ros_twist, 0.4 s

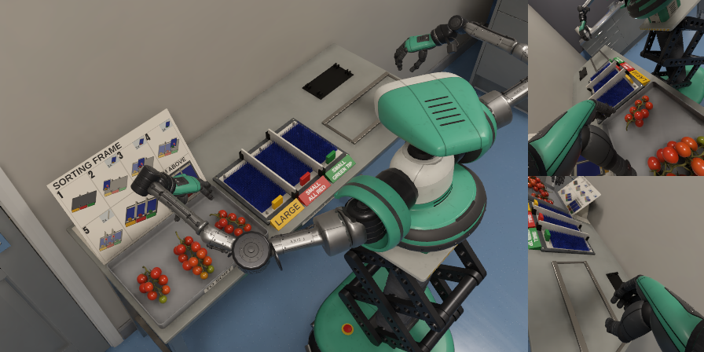R 383 -457 1037, 14 11 -98, 81 57 18, 26, tips 15 26 124, 21 68 125, 4 67 125, -13 68 121, -27 70 109. L 484 439 1010, 0 1 -100, 7 100 1, 96, tips 15 12 123, 21 -106 124, 4 -106 125, -13 -107 122, -28 -104 102. Base. Camera -304 848 2189, 47 -41 -78, -70 -71 -5

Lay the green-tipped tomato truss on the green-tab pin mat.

right_twist: {linear: {x: 0.000, y: 0.000, z: 0.000}, angular: {x: 0.00, y: 0.01, z: 0.00}}
right_gripper: {position: 0.026}
right_thumb: {thumb_x: 0.000, thumb_y: 0.000, thumb_z: 0.000}
right_index: {index_x: 0.000, index_y: 0.000, index_z: 0.000}
right_middle: {middle_x: 0.000, middle_y: 0.000, middle_z: 0.000}
right_ring: {ring_x: 0.000, ring_y: 0.000, ring_z: 0.000}
right_little: {little_x: 0.000, little_y: 0.000, little_z: 0.000}
left_twist: {linear: {x: 0.000, y: 0.001, z: 0.000}, angular: {x: 0.00, y: 0.00, z: 0.00}}
left_gripper: {position: 0.096}
left_thumb: {thumb_x: 0.000, thumb_y: 0.000, thumb_z: 0.000}
left_index: {index_x: 0.000, index_y: 0.000, index_z: 0.000}
left_middle: {middle_x: 0.000, middle_y: 0.000, middle_z: 0.000}
left_ring: {ring_x: 0.000, ring_y: 0.000, ring_z: 0.000}
left_little: {little_x: 0.000, little_y: 0.000, little_z: 0.000}
cmd_vel: {linear: {x: -0.004, y: 0.198}, angular: {z: -0.008}}
